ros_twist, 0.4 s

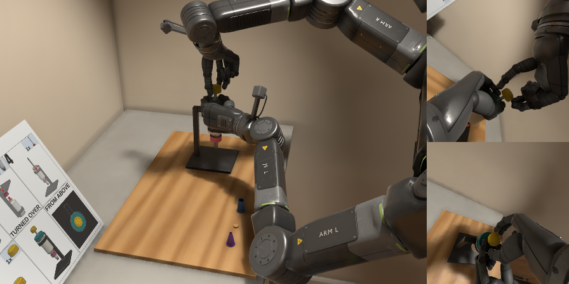R 585 -195 241, 0 1 -100, -12 -99 -1, 42, tips 15 18 124, 24 75 125, 7 75 125, -10 40 66, -21 39 60. L 586 -189 212, 47 -88 0, -89 -47 0, 7, tips 15 -31 125, 16 -63 125, 6 -43 74, -10 -40 66, -21 -39 59. Base. Camera 154 815 700, 35 -80 -49, -92 -40 -1

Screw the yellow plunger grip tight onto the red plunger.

right_twist: {linear: {x: 0.002, y: -0.002, z: 0.002}, angular: {x: 0.00, y: 0.01, z: 0.71}}
right_gripper: {position: 0.043}
right_thumb: {thumb_x: 0.000, thumb_y: 0.000, thumb_z: 0.000}
right_index: {index_x: 0.000, index_y: 0.000, index_z: 0.000}
right_middle: {middle_x: 0.000, middle_y: 0.000, middle_z: 0.000}
right_ring: {ring_x: 0.000, ring_y: 0.000, ring_z: 0.000}
right_little: {little_x: 0.000, little_y: 0.000, little_z: 0.000}
left_twist: {linear: {x: 0.000, y: 0.000, z: 0.000}, angular: {x: 0.00, y: 0.00, z: 0.00}}
left_gripper: {position: 0.007}
left_thumb: {thumb_x: 0.000, thumb_y: 0.000, thumb_z: 0.000}
left_index: {index_x: 0.000, index_y: 0.000, index_z: 0.000}
left_middle: {middle_x: 0.000, middle_y: 0.000, middle_z: 0.000}
left_ring: {ring_x: 0.000, ring_y: 0.000, ring_z: 0.000}
left_little: {little_x: 0.000, little_y: 0.000, little_z: 0.000}
cmd_vel: {linear: {x: 0.000, y: 0.000}, angular: {z: 0.000}}
